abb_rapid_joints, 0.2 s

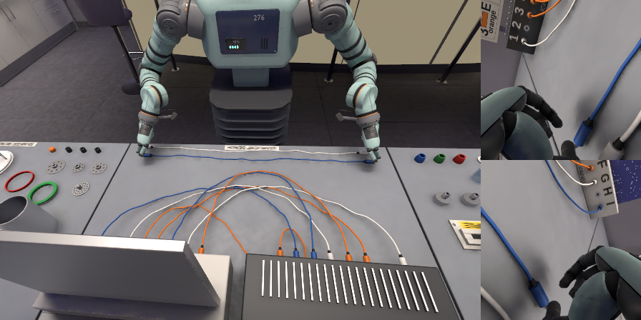R joints -17 40 -7 137 29 -96 49, 306 -373 29, 0 -42 -91, 100 -2 0, 11, tips 14 23 90, 14 56 91, 6 37 63. L joints -20 41 2 134 32 -88 40, 308 414 31, 0 42 -91, -100 0 0, 11, tips 14 -23 91, 14 -56 92, 6 -36 62. Torso joints 314. Base. Camera 857 60 634, -65 -10 -75, -8 99 -6
T_ROB_R: MoveAbsJ [-17.1,40.1,-6.9,137.0,28.7,-95.9,48.9], vmax, fine, tool0;
T_ROB_R: g_MoveTo 10.9;
T_ROB_R: Set_thumb [14.2,22.8,90.5];
T_ROB_R: Set_index [14.4,55.9,91.3];
T_ROB_R: Set_middle [5.5,36.8,62.6];
T_ROB_L: MoveAbsJ [-20.3,40.6,1.9,133.9,32.2,-87.8,39.5], vmax, fine, tool0;
T_ROB_L: g_MoveTo 10.6;
T_ROB_L: Set_thumb [14.4,-23.2,90.7];
T_ROB_L: Set_index [14.2,-56.4,92.0];
T_ROB_L: Set_middle [5.6,-36.3,61.8];
Set_torso [313.6];
Set_base [0.0,0.0,0.0];

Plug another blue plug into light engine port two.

T_ROB_R: MoveAbsJ [-16.9,40.0,-7.0,137.0,28.7,-96.2,48.9], vmax, fine, tool0;
T_ROB_R: g_MoveTo 10.6;
T_ROB_R: Set_thumb [14.2,22.8,89.8];
T_ROB_R: Set_index [14.2,55.9,91.3];
T_ROB_R: Set_middle [5.5,36.8,62.3];
T_ROB_L: MoveAbsJ [-20.3,40.6,1.8,134.0,32.2,-88.0,39.5], vmax, fine, tool0;
T_ROB_L: g_MoveTo 10.4;
T_ROB_L: Set_thumb [14.4,-23.0,90.7];
T_ROB_L: Set_index [14.0,-56.4,91.9];
T_ROB_L: Set_middle [5.6,-36.5,61.2];
